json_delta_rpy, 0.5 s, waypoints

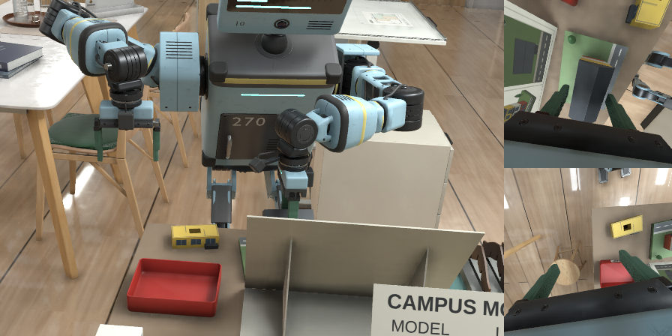R 458 -364 971, 0 0 -100, 0 100 0, 110. L 548 -9 865, 0 0 -100, -100 1 0, 68. Base. Camera 1783 -279 1568, -90 13 -43, 12 99 5

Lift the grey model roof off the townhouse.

{"right": {"position": {"x": 0.0, "y": 0.0, "z": -0.1}}, "left": {"position": {"x": -0.5, "y": -0.2, "z": -4.3}, "grip": 0.60}, "base": {"forward": 0.0, "left": 0.1, "turn_left": 0.0}}
